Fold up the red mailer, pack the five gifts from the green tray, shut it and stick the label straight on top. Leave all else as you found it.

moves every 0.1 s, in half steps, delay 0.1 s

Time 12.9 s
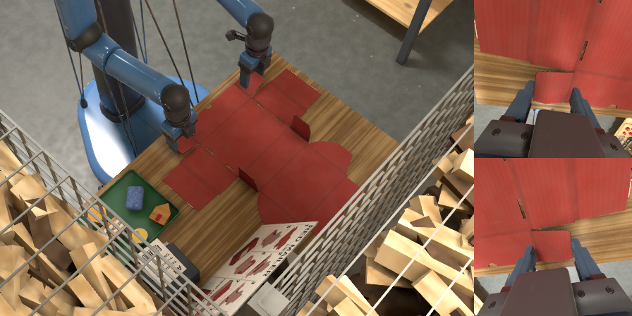C561 R475921502504600505433506426061e408862547 L523920556495600496433494426061e481862625

hold
hold
hold
R494506492504500496500 L510508508496500506500
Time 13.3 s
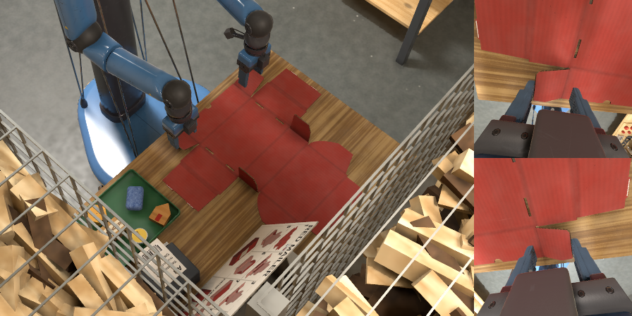C561 R475919502504600505433506426061e408862546 L522918556495600496433494426061e482862625

R483510478506500494500 L524514519494500506500
R481522477506500494500 L526524519494500504500
R486534488504500496500 L516532514496500504500
R494534498502500496500 L504532508496500504500
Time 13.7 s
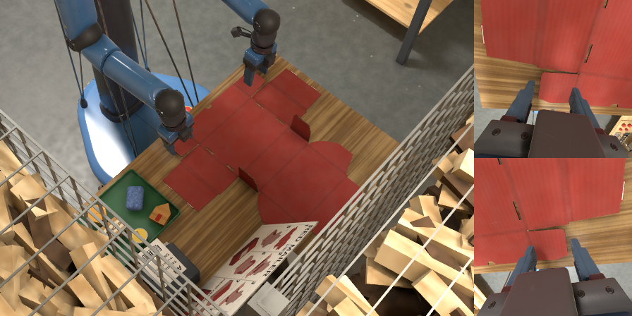C561 R473923499507599509434511426060e408862547 L527922559492599492434489426060e481862626

R502526504502500496500 L496526500
R506514510 L490516492
R510506512 L488506488
R510502512 L488502488
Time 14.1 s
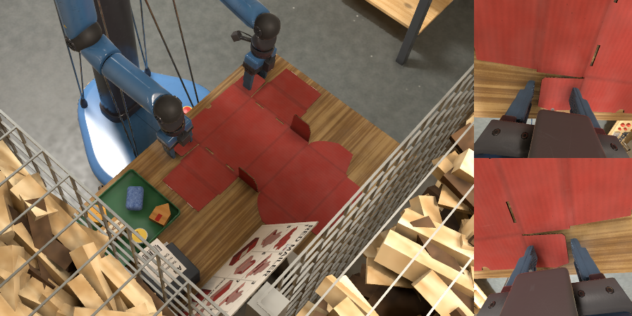C561 R473927500509599509434513426060e408862547 L526926558491599491434487426060e481862626

R508502510 L490502492498500502500
R508500508 L492502494
R508496508 L492500494
R510482508504500496500 L490484492
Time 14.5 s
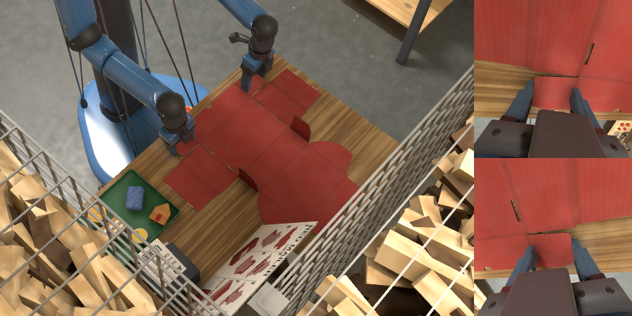C561 R474927501508599509434512426061e408862547 L524926557491599491434487426061e481862626

R512466512506500494500 L488466490496500506500
R518460518508500492500 L482458482492500508500
R523462523510498490500 L477460475488500510500
R533470531512498488500 L469468467488500512500
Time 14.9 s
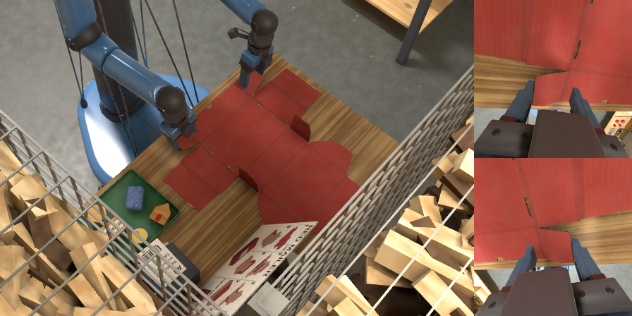C561 R476920504511599512434517427060e408862547 L522919555489599488434483427060e481862626

R537478535512500490500 L465476461490500512500
R539488539512500490500 L461484457488500512500
R539494539512500488500 L461494459488500510500
R537502539512500488500 L463506463488500512500
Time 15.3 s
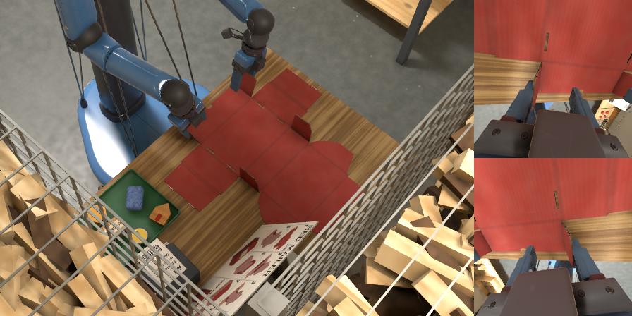C561 R484915511518596521436527428060e409862546 L514914546481596479436472428060e482862625

R533512537514500488500 L471510465488500514500
R527516531514500488500 L477516469488500512500
R521526527510500488500 L479524475488500510500
R513538520506500492500 L482536484
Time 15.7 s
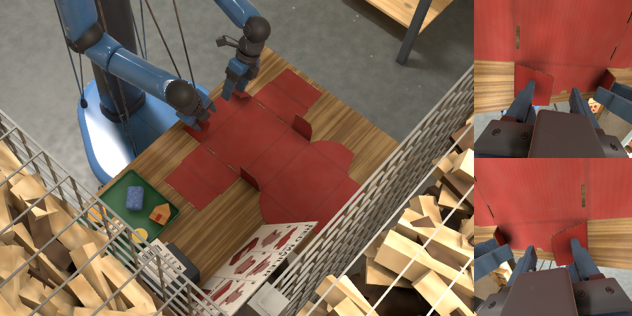C561 R491918519526592530439539431060e409862546 L508917539473592471439460431060e482862624

R506540510502500498500 L488536492
R498504496496500504500 L500500502504500496500
R488466484492500508500 L512466512508500492500
R477458469486500514500 L527458525514500486500
